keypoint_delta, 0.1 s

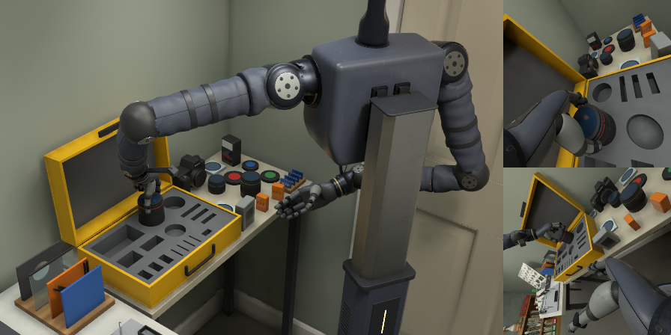R 149 1129 1604, -61 9 -78, -67 46 58, 96, tips 15 -12 123, 21 106 124, 4 106 125, -13 107 122, -28 104 102. L -261 1153 1651, -1 100 0, -10 0 -99, 67, tips 15 -6 124, 24 -87 125, 5 -88 125, -10 -42 56, -22 -42 51. Base. Camera 1290, 1 53 85, 100 -3 0

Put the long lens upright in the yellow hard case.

R501500500499500500499500500t500500500i500500500m500500500r500500500 L501503501500500514497500485t502466495i498518499m500517497r500500500l501500500 B500500500
